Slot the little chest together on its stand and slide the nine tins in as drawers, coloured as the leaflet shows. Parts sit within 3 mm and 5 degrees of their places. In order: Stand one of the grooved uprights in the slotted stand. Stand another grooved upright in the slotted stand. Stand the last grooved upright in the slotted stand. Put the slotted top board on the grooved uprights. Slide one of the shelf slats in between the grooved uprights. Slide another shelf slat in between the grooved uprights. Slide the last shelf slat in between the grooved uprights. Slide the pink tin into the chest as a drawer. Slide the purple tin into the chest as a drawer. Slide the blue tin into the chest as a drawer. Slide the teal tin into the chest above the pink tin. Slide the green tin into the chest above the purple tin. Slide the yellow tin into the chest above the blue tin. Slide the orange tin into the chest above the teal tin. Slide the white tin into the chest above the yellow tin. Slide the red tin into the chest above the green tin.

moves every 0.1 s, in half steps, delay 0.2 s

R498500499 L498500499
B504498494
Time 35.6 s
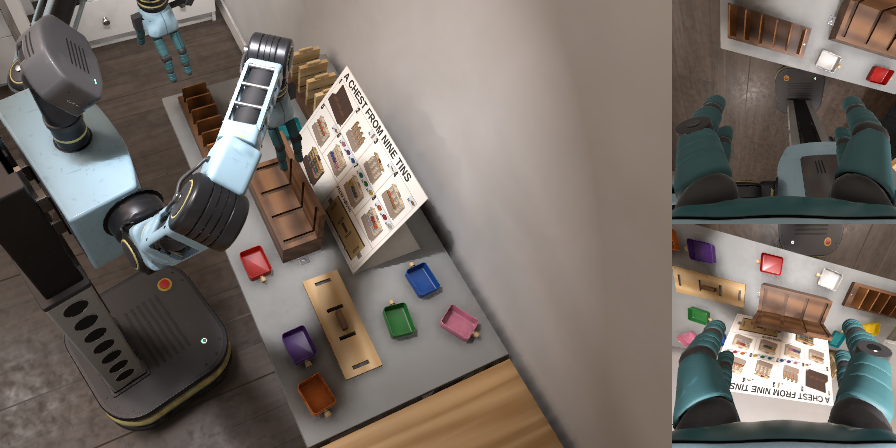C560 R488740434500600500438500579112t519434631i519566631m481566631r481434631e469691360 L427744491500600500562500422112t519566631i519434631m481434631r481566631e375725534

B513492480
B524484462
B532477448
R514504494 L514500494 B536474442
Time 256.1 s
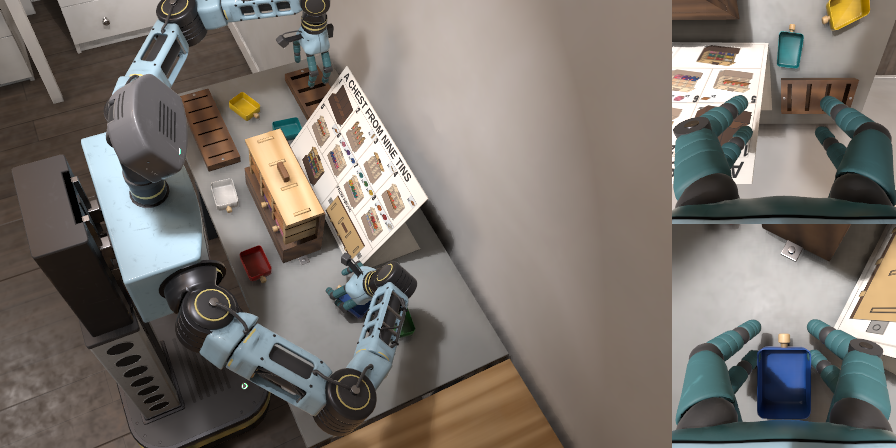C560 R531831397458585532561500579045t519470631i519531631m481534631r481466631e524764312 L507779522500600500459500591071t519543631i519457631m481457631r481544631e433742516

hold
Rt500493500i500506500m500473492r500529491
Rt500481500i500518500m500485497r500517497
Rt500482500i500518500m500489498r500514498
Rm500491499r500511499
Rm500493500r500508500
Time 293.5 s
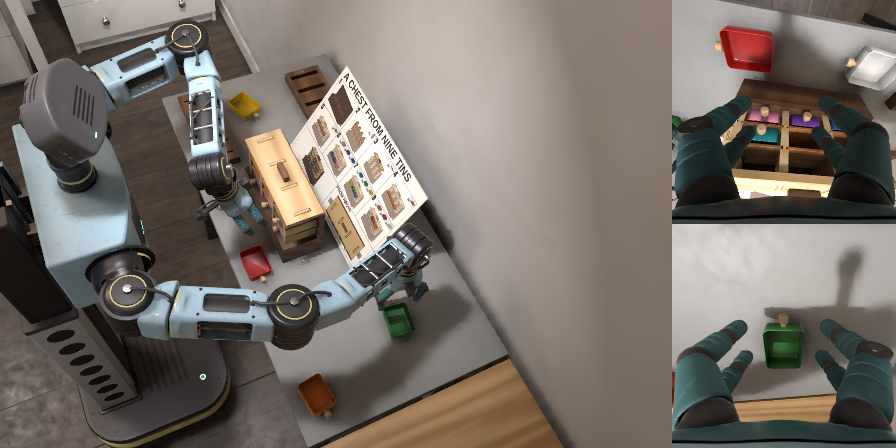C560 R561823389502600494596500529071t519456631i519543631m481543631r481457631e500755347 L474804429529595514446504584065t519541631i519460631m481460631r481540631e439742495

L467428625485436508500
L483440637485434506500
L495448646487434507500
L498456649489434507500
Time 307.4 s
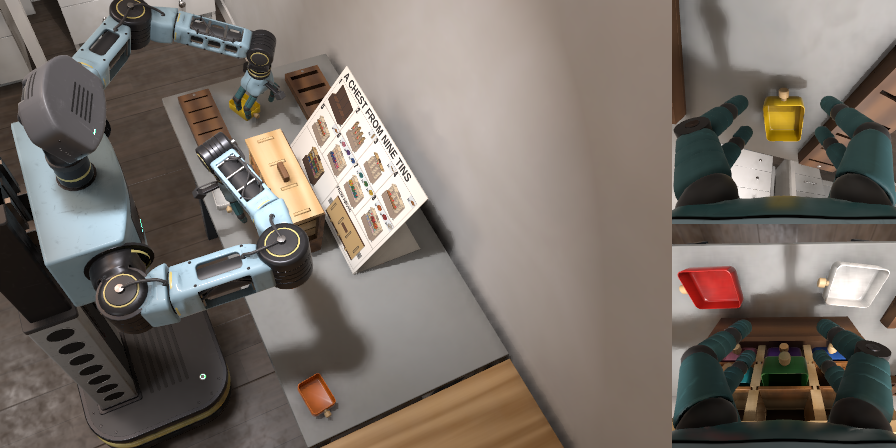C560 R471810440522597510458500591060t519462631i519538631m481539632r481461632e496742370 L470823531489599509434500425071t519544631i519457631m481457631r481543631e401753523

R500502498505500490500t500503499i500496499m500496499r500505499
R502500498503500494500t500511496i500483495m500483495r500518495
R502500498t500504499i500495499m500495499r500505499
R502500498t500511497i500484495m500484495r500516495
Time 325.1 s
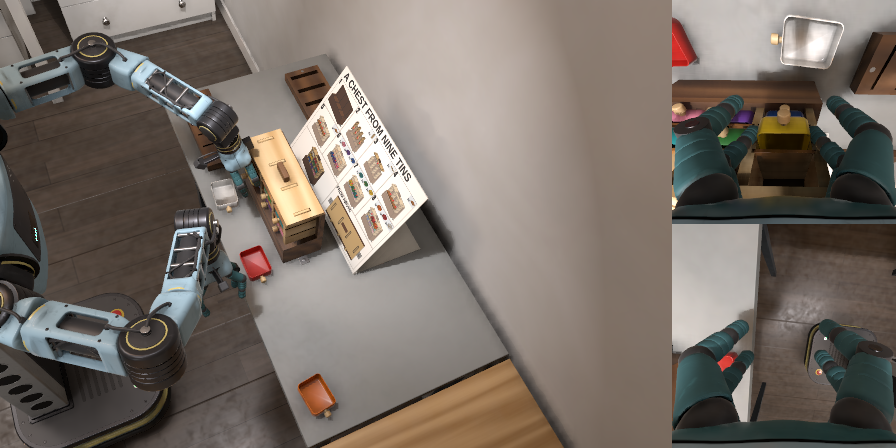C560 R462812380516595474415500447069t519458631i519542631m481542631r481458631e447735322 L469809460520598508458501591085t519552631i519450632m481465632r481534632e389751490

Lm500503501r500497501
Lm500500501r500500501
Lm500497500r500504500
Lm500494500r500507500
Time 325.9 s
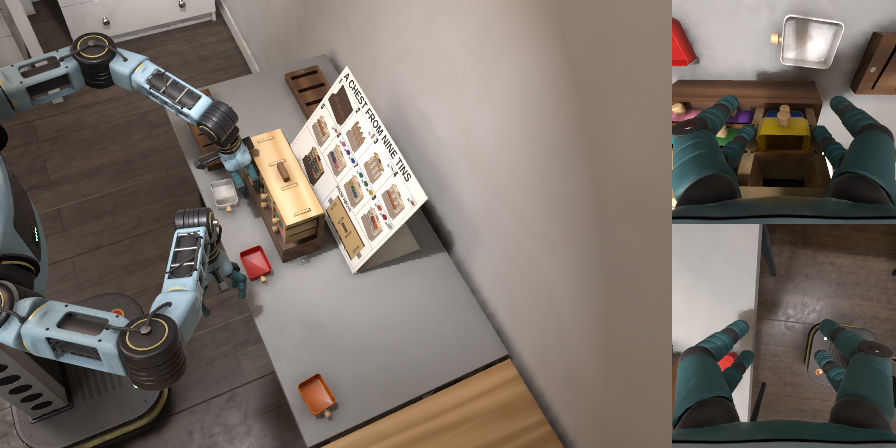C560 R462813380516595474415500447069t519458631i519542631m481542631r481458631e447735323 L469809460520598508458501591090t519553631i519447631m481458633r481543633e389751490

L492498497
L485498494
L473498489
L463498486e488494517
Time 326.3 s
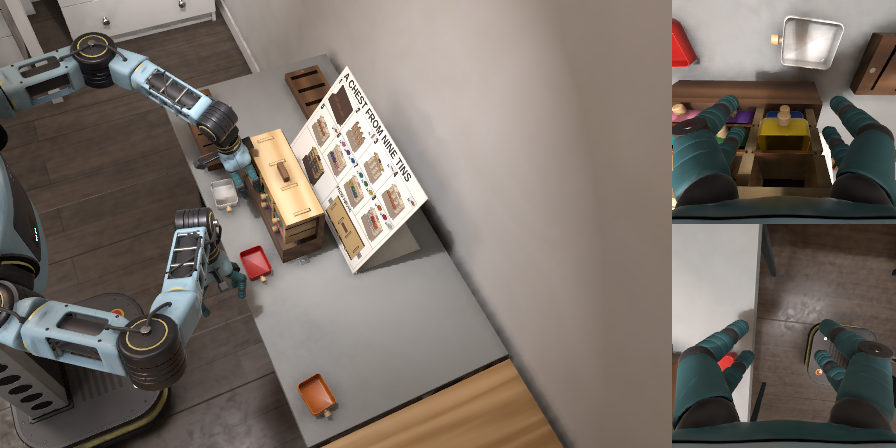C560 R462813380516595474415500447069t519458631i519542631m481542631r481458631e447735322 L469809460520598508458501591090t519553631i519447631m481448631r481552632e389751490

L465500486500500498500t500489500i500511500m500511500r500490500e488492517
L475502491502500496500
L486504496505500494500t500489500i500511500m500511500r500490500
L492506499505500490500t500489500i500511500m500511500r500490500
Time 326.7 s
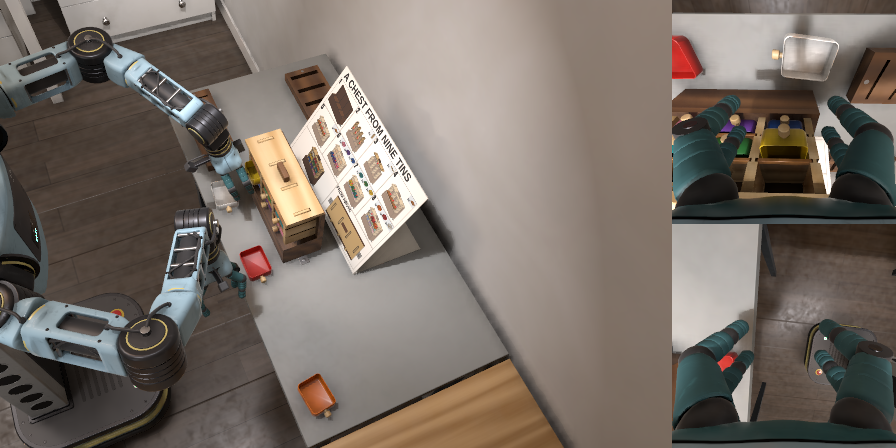C560 R462813380516595474415500447069t519458631i519542631m481542631r481458631e447735322 L464809458521597508458501591086t519551631i519449631m481449631r481551632e387750493

L496508500507500487500t500489500i500511500m500511500r500489500
L496508500507500487500t500488500i500511500m500511500r500489500
L498508500507500489500t500488500i500512500m500512500r500489500
L498504502505500492500t500489500i500512500m500512500r500488500
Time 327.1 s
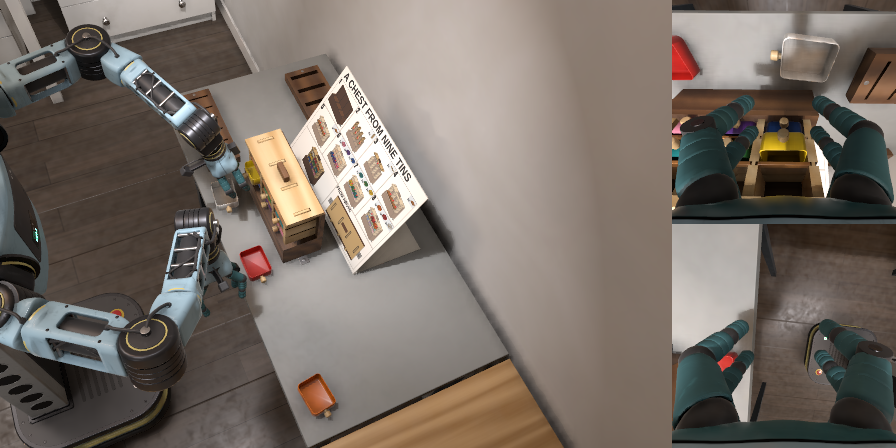C560 R462813380516595474415500447069t519458631i519542631m481542631r481458631e447735322 L463810457527596512459501591053t519534631i519464632m481465631r481536632e385749494

L500502502503500494500t500494499i500506499m500506499r500494499
L500500502i500506499m500505499r500493499
L502500502t500497499i500505499m500505499r500495499
Lt500494499i500509498m500509498r500490498
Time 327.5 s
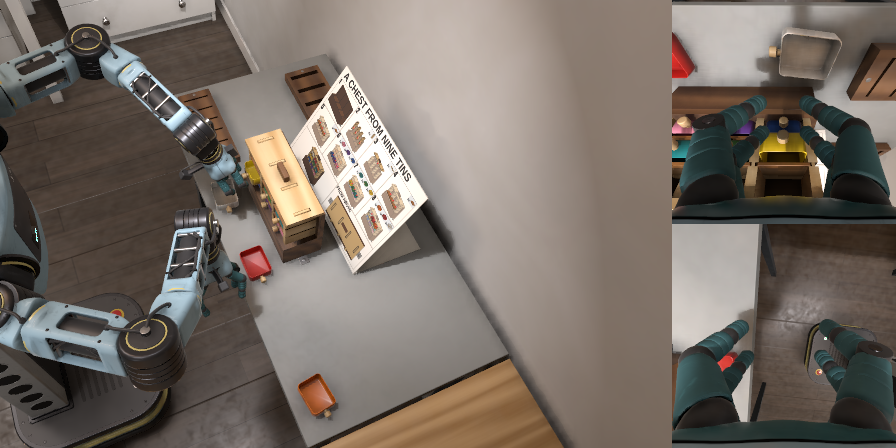C560 R462813380516595474415500447069t519458631i519542631m481542631r481458631e447735322 L463811458531594515458500591031t519522631i519476631m481476631r481525631e385750495

L504500502t500499500i500502499m500502499r500497499
L508498503t500502501i500499501m500498501r500501501
L513498507r500503501
L521498510
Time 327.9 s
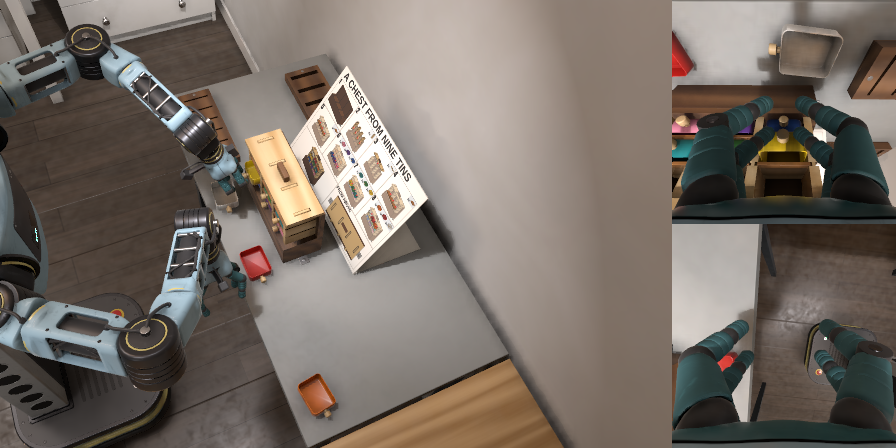C560 R462813380516595474415500447069t519458631i519542631m481542631r481458631e447735322 L464811458532594515458500591021t519518630i519482630m481482630r481519630e385750495

L523498511i500499500
L523498511
L517498508
L511498507
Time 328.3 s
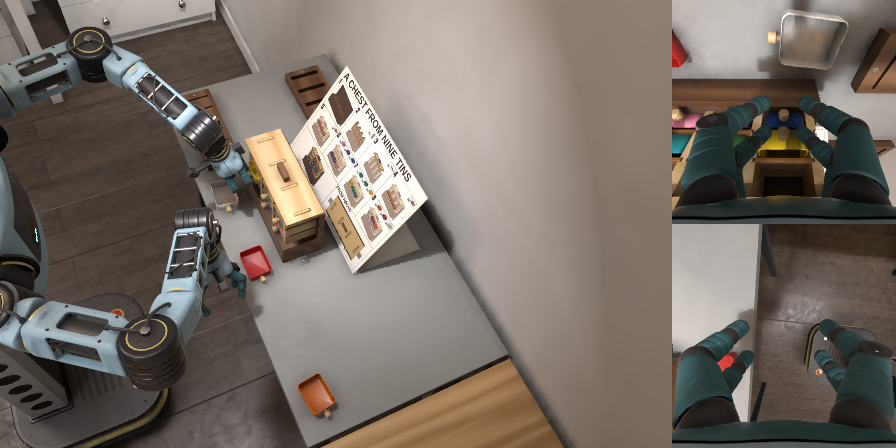C560 R462813380516595474415500447069t519458631i519542631m481542631r481458631e447735322 L468811460531594515458500591027t519521631i519479631m481479631r481521631e386750494

L506498503
L502498502
hold
hold
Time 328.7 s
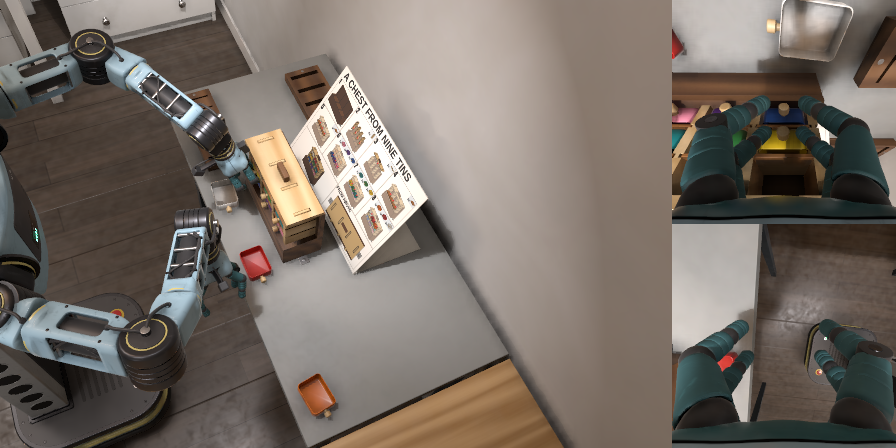C560 R462813380516595474415500447069t519458631i519542631m481542631r481458631e447735322 L470811461531594515458500591027t519521631i519479631m481479631r481521631e387751492

L487498494
L475498491
L467498488500498500500
L465498492500496500500t500506500i500494500m500494500r500506500
L458498501498484500500t500518500i500482500m500482500r500518500
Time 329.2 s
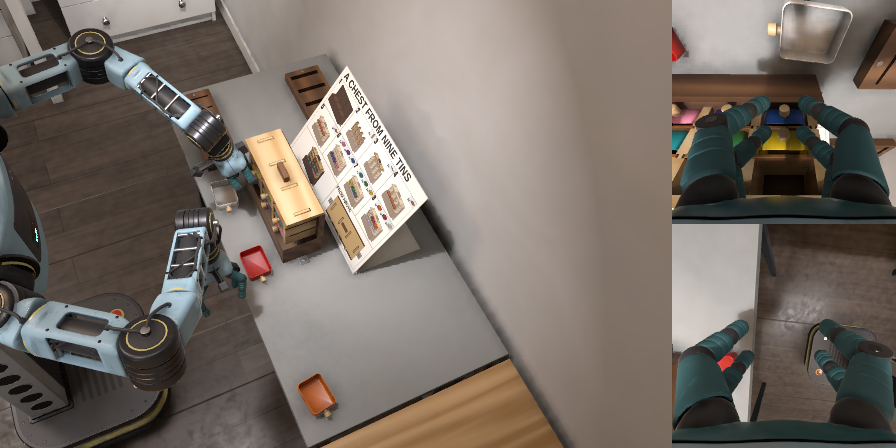C560 R462813380516595474415500447069t519458631i519542631m481542631r481458631e447735322 L468811460532594515458500591027t519521631i519479631m481478631r481521631e387750493

L446500512494470501500t500521500i500479500m500479500r500521500
L438502529492452501500e472494531
L435502543490440503500
L436502553488430503500
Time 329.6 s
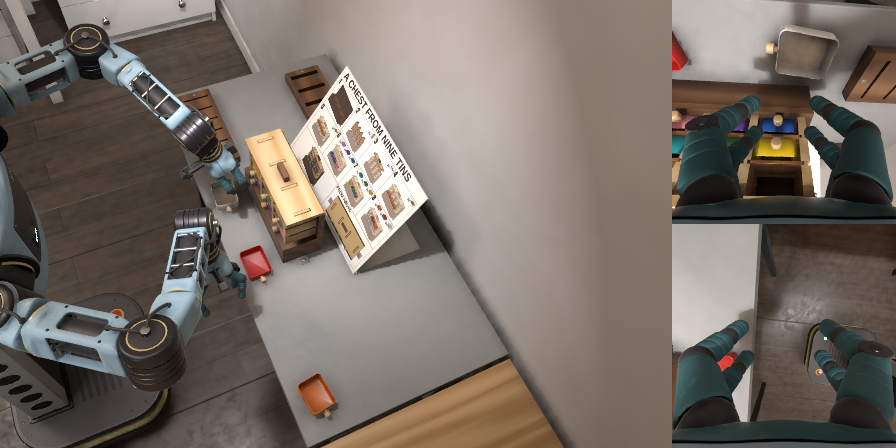C560 R462813380516595474415500447069t519458631i519542631m481542631r481458631e447735322 L462811459531594516451501587055t519537632i519465631m481465632r481535631e384750496

L435502557486426502500
L435502559486424502500
L435502559488424503500
L435502559488424503500
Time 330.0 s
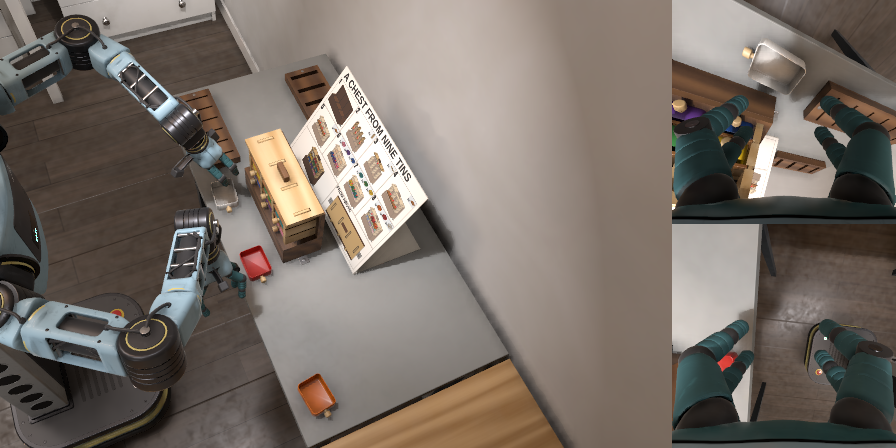C560 R462813380516595474415500447069t519458631i519542631m481542631r481458631e447735322 L451811467524595520423506563070t519544631i519457631m481457631r481543631e377750503

L435502559488426503500
L435502559488426503500e453498529
L437504558488428503500
L444502550490436503500
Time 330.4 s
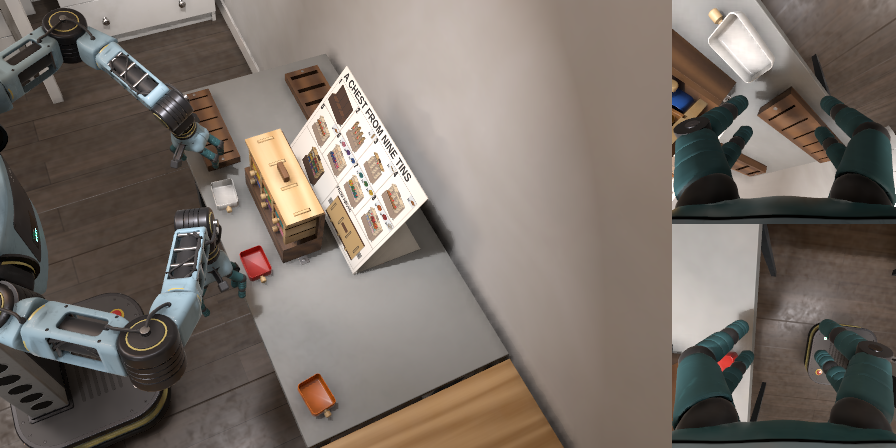C560 R462813380516595474415500447069t519458631i519542631m481542631r481458631e447735322 L440812477514597520403509523071t519544631i519457631m481457631r481543631e368752509

L453500543490446503500
L464500532494458503500
L473500523494468501500
L480502516496478502500
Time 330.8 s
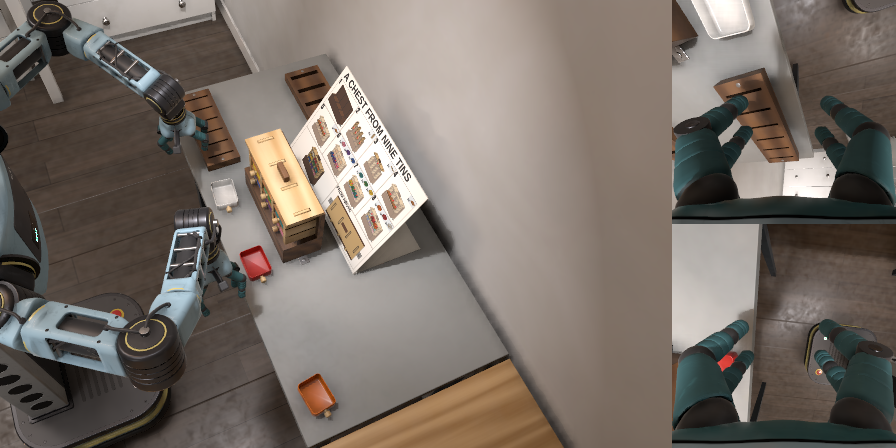C560 R462812380516595474415500447069t519458631i519542631m481542631r481458631e447735322 L431812485507598518401509488071t519544631i519457631m481457631r481543631e360751513

L487500511498486502500
hold
L496498502
hold
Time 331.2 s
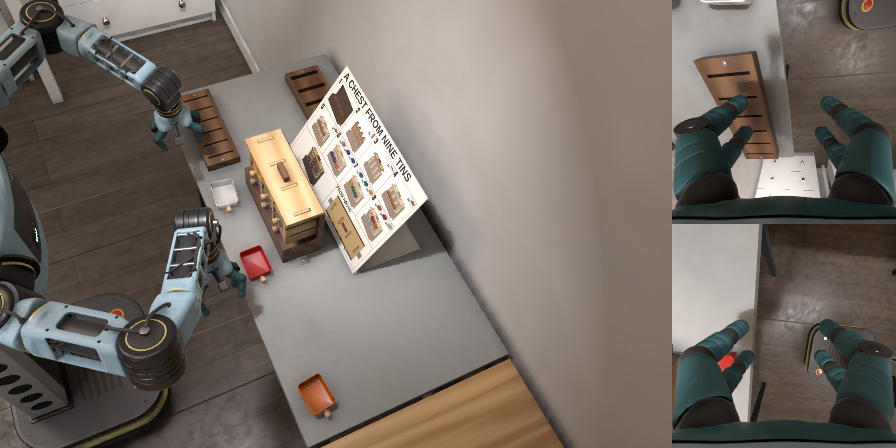C560 R462812380516595474415500447069t519458631i519542631m481542631r481458631e447735322 L426813489503599515405507469071t519544631i519457631m481457631r481543631e356752514

hold
B504500500
B514500500
B526500500
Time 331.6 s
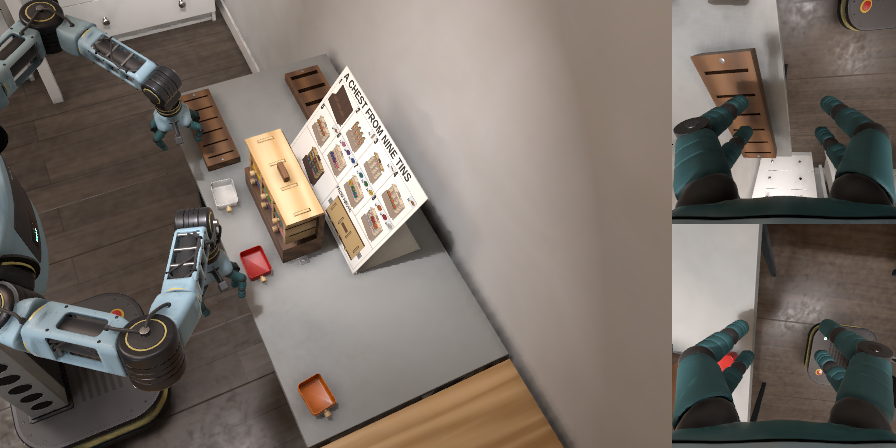C560 R462812380516595474415500447069t519458631i519542631m481542631r481458631e447735322 L426812490502599515406507468071t519544631i519457631m481457631r481543631e356752514

B532500500
B529500500
B519500500
hold
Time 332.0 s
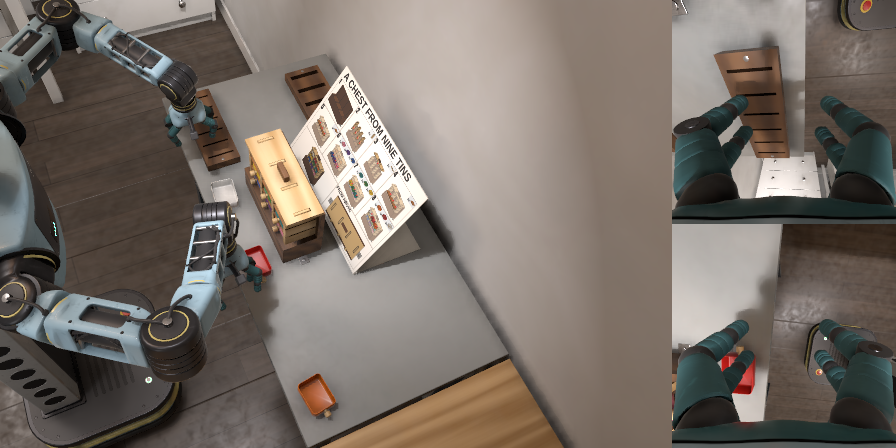C560 R472813385516595474415500447069t519458631i519542631m481542631r481458631e455735326 L436813494502599515406507468071t519544631i519457631m481457631r481543631e364752518

hold
hold
hold
hold
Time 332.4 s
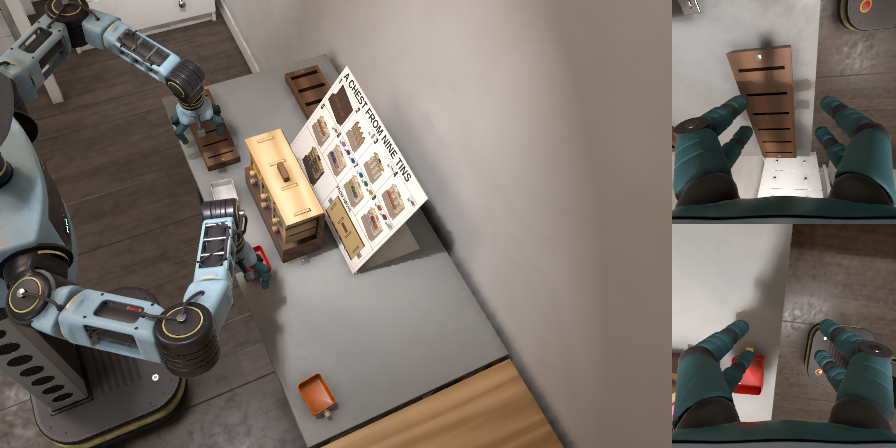C560 R474812386517595474415501447069t519458631i519542631m481542631r481458631e459735328 L438812495502599515406507468071t519544631i519457631m481457631r481543631e368752520

hold
hold
hold
hold
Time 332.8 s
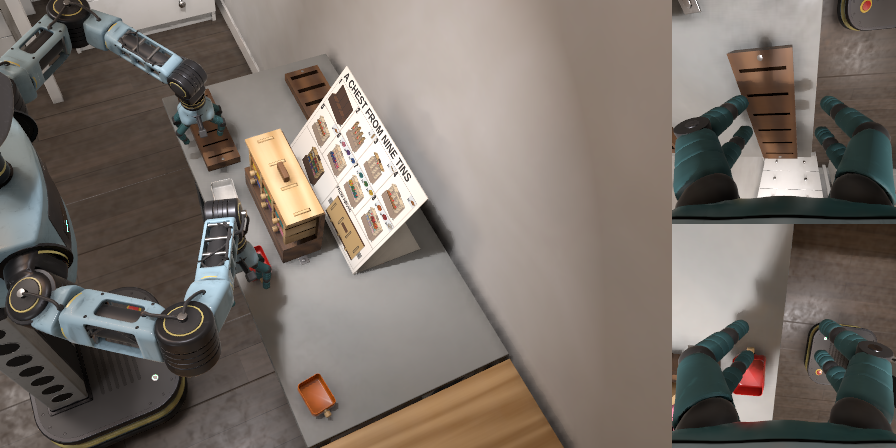C560 R475813386516595474415500447069t519458631i519542631m481542631r481458631e459735328 L439813496502599515406507468071t519544631i519457631m481457631r481543631e368752520

hold
hold
R500500498498510498500t500499500i500501500m500501500r500499500
R500500496497520494500
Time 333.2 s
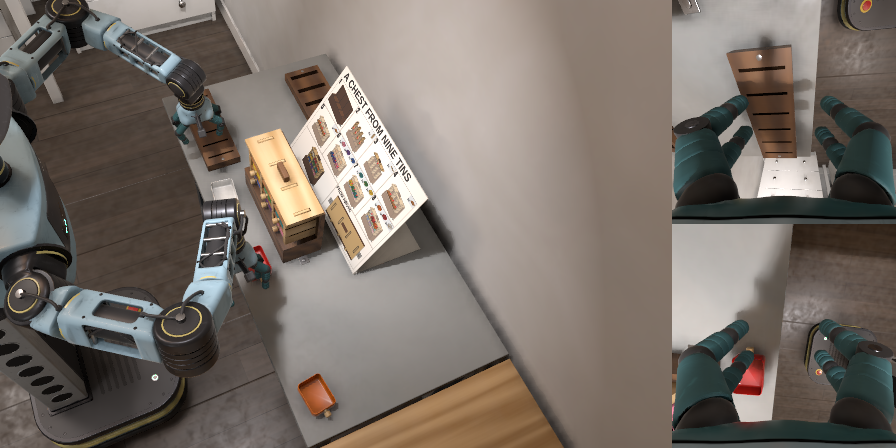C560 R474812386516595474415500447069t519458631i519542631m481542631r481458631e459735328 L438812496502599515406507468071t519544631i519457631m481457631r481543631e368752520

R501500492493540489500
R503500490490556485500m500501500r500499500
R507500489488568481500
R507500489486574478500e510500541
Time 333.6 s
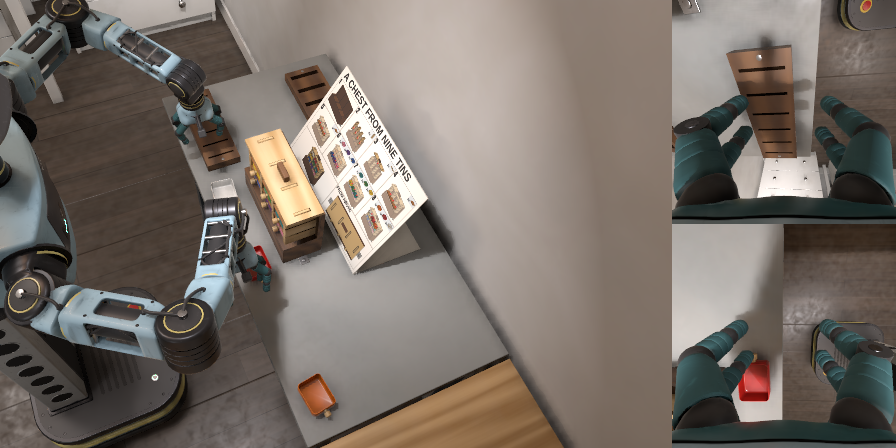C560 R475813385516594469408503461070t519457631i519543631m481543631r481457631e460735330 L438812495502599515406507468071t519544631i519457631m481457631r481543631e368752520

R507502489486578478500e509500543
R507502487486578478500
R507502487486578478500
R507502487486578478500
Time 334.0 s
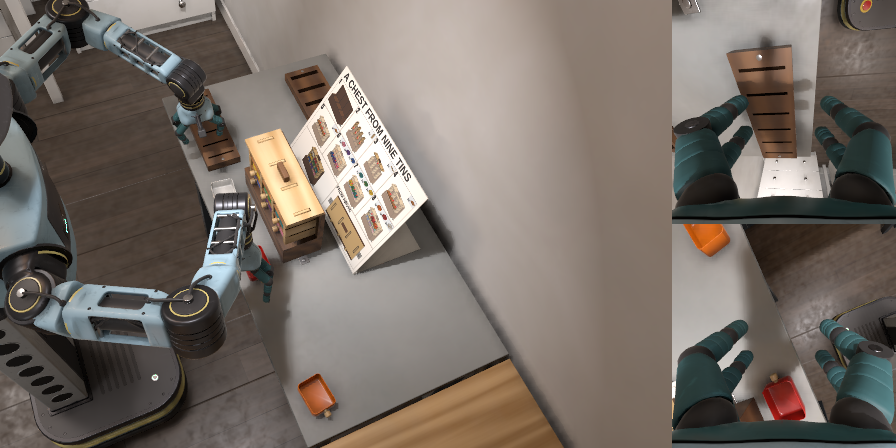C560 R476813383511589456401513503070t519457631i519543631m481543631r481457631e461735336 L438812496502599515406507468071t519544631i519457631m481457631r481543631e368752520

R509500487486578478500
R510500485486578478500e505508527
R510502485486578478500
R510502485486578478500
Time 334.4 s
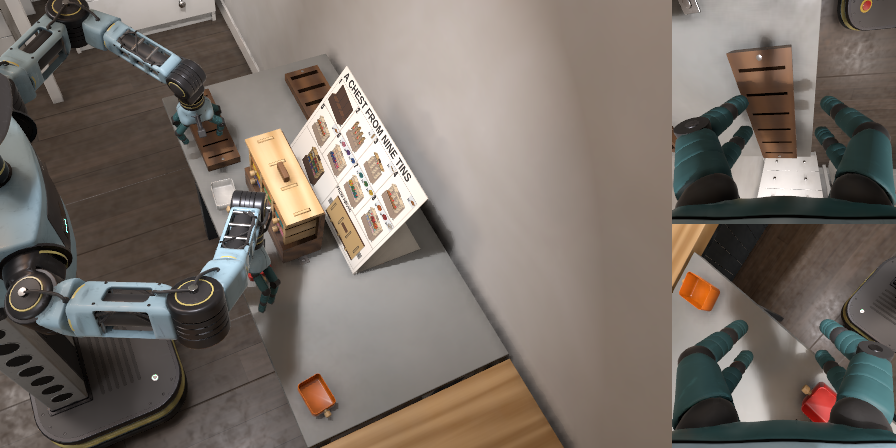C560 R478813381500585448412525541070t519457631i519543631m481543631r481457631e462737340 L438812496502599515406507468071t519544631i519457631m481457631r481543631e368752520

R508502485486578478500
R508500485486578478500
R508500485486578478500e502512502
R510500483486578478500e502508502
